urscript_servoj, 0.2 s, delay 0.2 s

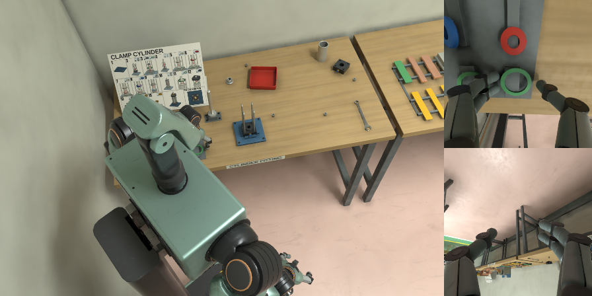R joints -46 -1 122 9 -46 -108, 283 -207 946, 51 12 -85, -23 97 0, 70, tips 0 -44 145, 12 43 147, -12 43 147. L joints -11 34 84 35 -73 146, 340 454 877, 0 0 -100, 86 -51 0, 61, tips 0 39 145, 12 -39 147, -12 -39 147. Torso joints 943. Base. Camera -69 -425 2317, 28 47 -84, 77 -63 -9
servoj([-0.7955, -0.0114, 2.1343, 0.1611, -0.8011, -1.8920]) # right
rq_move(114) # right
set_thumb([0.000, -0.044, 0.145]) # right
set_index([0.012, 0.043, 0.147]) # right
set_middle([-0.012, 0.043, 0.147]) # right
servoj([-0.1995, 0.5912, 1.4584, 0.6046, -1.2786, 2.5403]) # left
rq_move(131) # left
set_thumb([0.000, 0.039, 0.145]) # left
set_index([0.012, -0.039, 0.147]) # left
set_middle([-0.012, -0.039, 0.147]) # left
set_torso([0.943])
set_base([0.000, 0.000, 0.0000])

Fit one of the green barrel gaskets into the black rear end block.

set_thumb([0.000, -0.043, 0.145]) # right
servoj([-0.2008, 0.5949, 1.4528, 0.6102, -1.2732, 2.5448]) # left
rq_move(130) # left
set_base([0.000, 0.000, -0.0004])
